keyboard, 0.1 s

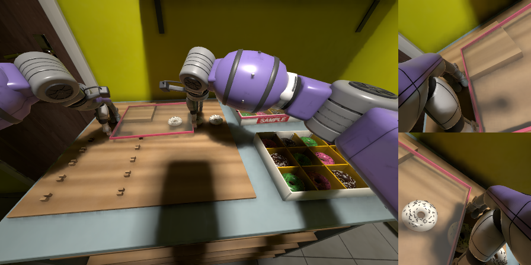R -19 281 420, 1 100 1, -3 -1 100, 93, tips 12 -6 124, 22 102 125, 4 102 125, -13 102 122. L -302 282 369, -1 100 0, 24 0 -97, 62, tips 13 -8 124, 25 -85 125, 6 -85 125, -10 -40 66. Base. Camera 323, 0 65 76, 100 0 0

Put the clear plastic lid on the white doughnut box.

R> r3 x2 L> r2
